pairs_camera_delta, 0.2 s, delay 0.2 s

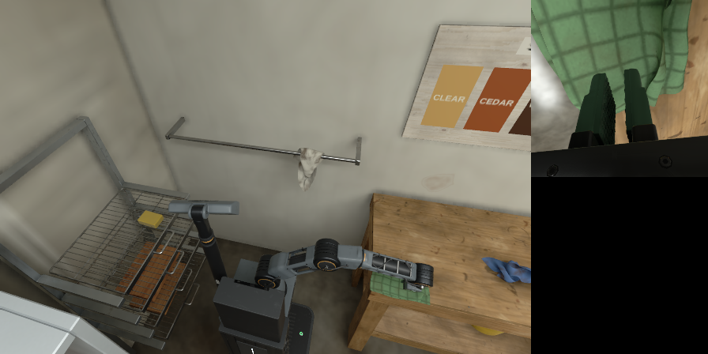R 591 429 1182, 15 41 90, 23 -90 37, 12. Camera 2147, -5 -72 -69

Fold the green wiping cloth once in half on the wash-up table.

position x=+10 y=-10 z=+43 rotation rx=-16.3 ry=-2.3 rz=+4.2
